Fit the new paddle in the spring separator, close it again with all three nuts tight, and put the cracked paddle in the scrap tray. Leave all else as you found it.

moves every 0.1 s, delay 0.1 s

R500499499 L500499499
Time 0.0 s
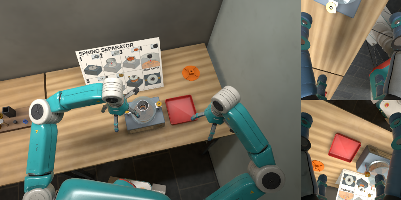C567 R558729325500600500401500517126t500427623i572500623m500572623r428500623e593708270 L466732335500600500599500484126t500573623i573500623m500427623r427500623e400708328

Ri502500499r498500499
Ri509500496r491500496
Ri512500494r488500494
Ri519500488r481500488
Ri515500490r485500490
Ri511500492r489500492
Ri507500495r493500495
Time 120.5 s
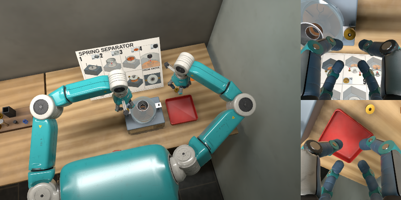C567 R532763380500600500600500497037t500475623i525500623m500525623r475500623e590727340 L467751354500600499445500416036t500524623i525500623m500475623r475500623e399711334

R499492492500514500500 L501507498501512500500
R499493492500513500500 L500506499501512500500
R499493493500513500500 L500505499500511500500
R500493493500513500500 L501505499500511500500
R500493493500512500500 L501504499500510500500
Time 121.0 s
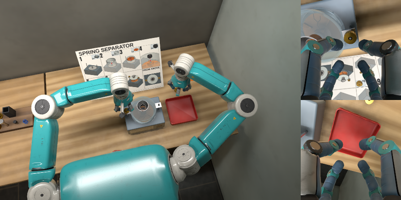C567 R531760376500600500596500472037t500475623i525500623m500525623r475500623e590725339 L468755353500600500428500430036t500524623i525500623m500475623r475500623e399714334

R499494493500511500500 L500504499500510500500
R499494494500510500500 L500504499500509500500
R500494495500509500500 L500504499500508500500
R500495495500509500500 L500503499500507500500
R500496495500508500500 L500503499500507500500
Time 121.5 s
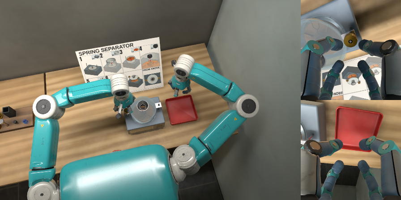C567 R531757374500600500589500454037t500475623i525500623m500525623r475500623e591724338 L468758353500600500418500443036t500524623i525500623m500475623r475500623e399717335

R500496495500507500500 L500502499500506500500
R500496496500506500500 L500502499500505500500
hold
hold
hold
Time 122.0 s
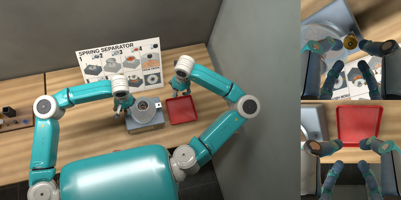C567 R531756372500600500584500445037t500475623i525500623m500525623r475500623e591723338 L468760353500600500413500451036t500524623i525500623m500475623r475500623e399718335

hold
hold
L500497499
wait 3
L500500498
L501503498500501500500
L501505499
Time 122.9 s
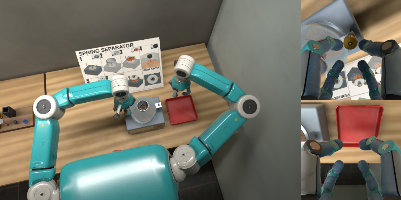C567 R531756372500600500584500445037t500475623i525500623m500525623r475500623e591723338 L468760353500600500413500451036t500524623i525500623m500475623r475500623e399718335

L501505499500502500500
L500505498
L500505498
L500504499501501500500
L500504499
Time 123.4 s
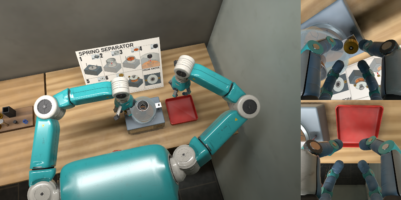C567 R531756372500600500584500445037t500475623i525500623m500525623r475500623e591723338 L468763353500600500412500452036t500524623i525500623m500475623r475500623e398720336

L500504499500501500500
L500504499500501500500
L501504499500502500500
L500504499
L500504499500501500500
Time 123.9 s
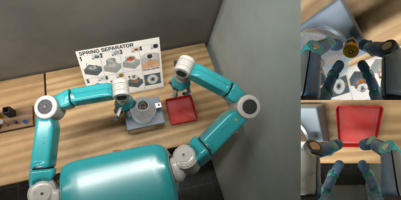C567 R531756372500600500584500445037t500475623i525500623m500525623r475500623e591723338 L468766353500600500411500455036t500524623i525500623m500475623r475500623e398721336

L500504500
L501505500500501501500
L501505500
L500504499501502500500
L499502499
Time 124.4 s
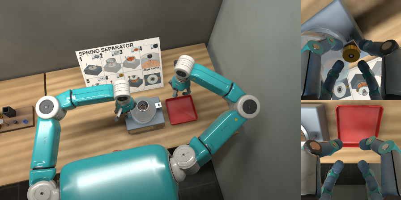C567 R531756372500600500584500445037t500475623i525500623m500525623r475500623e591723338 L468769353499600500410499456036t500524623i525500623m500475623r475500623e398723336

hold
hold
L501499499t500498500i499500500m500502500r501500500
Lt500490500i490500500m500510500r510500500
L501499499t500497499i495500499m500505499r505500499
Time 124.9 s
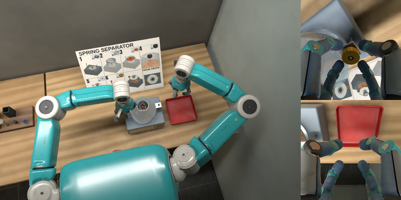C567 R531756372500600500584500445037t500475623i525500623m500525623r475500623e591723338 L468770353500600501410500457031t500522623i523500623m500477623r477500623e398723337

Lt500499500i499500500m500501500r501500500
Lt500500499i496500500m500502500r499500500
Lt500501501i497500501m500499501
Lt500501500i496500500r499500500
Lt500498499i496500498m500504498r504500498
Lt500492497i490500495m500512495r511500496
Lt500488495i483500491m500518491r518500492
